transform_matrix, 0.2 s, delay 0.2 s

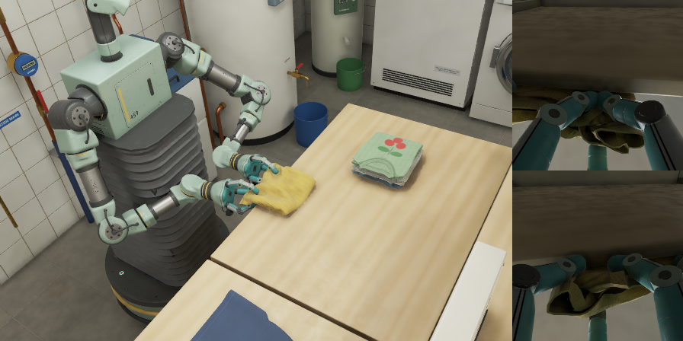R 518 1 794, 97 20 10, -23 84 49, 28, tips 0 -22 147, 17 10 147, -21 12 147. L 521 110 801, 98 -13 14, 19 85 -49, 2, tips 0 6 147, 4 -3 148, -14 -8 147. Base. Camera 1238 -896 1900, -47 59 -65, 83 55 -9
right matrix: -0.017 -0.228 0.974 0.518 0.504 0.839 0.205 0.001 -0.863 0.494 0.101 0.794; gripper: 0.028; thumb: 0.000 -0.022 0.147; index: 0.017 0.010 0.147; middle: -0.021 0.012 0.147
left matrix: 0.057 0.186 0.981 0.521 -0.509 0.851 -0.132 0.110 -0.859 -0.492 0.143 0.801; gripper: 0.002; thumb: 0.000 0.006 0.147; index: 0.004 -0.003 0.148; middle: -0.014 -0.008 0.147
base: 0.000 0.000 0.000

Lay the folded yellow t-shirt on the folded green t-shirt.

right matrix: -0.016 -0.227 0.974 0.517 0.503 0.840 0.204 0.000 -0.864 0.493 0.101 0.798; gripper: 0.013; thumb: 0.000 -0.014 0.147; index: 0.010 0.005 0.147; middle: -0.014 0.008 0.147
left matrix: 0.057 0.186 0.981 0.521 -0.510 0.850 -0.132 0.110 -0.858 -0.492 0.143 0.801; gripper: 0.006; thumb: 0.000 -0.008 0.139; index: -0.016 0.009 0.134; middle: 0.005 0.003 0.136
